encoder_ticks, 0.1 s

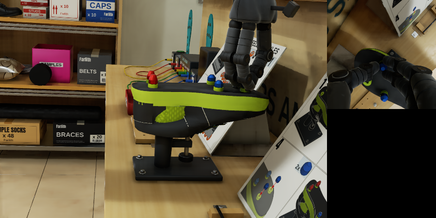R joints 145 23 -128 93 -78 48 -69, 755 -168 210, 0 0 -100, -80 -60 0, 4, tips 0 -15 177, 15 11 178, -15 11 178. Torso joints 326. Base. Camera 473 -968 359, 14 96 -26, 99 -13 7
3701,2314,588,3108,1166,2596,1262,4,0,-15,177,15,11,178,-15,11,178,326,0,0,2048

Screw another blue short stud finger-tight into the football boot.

3683,2326,621,3102,1129,2578,1539,0,0,-8,174,15,5,176,-15,6,176,325,0,0,2048
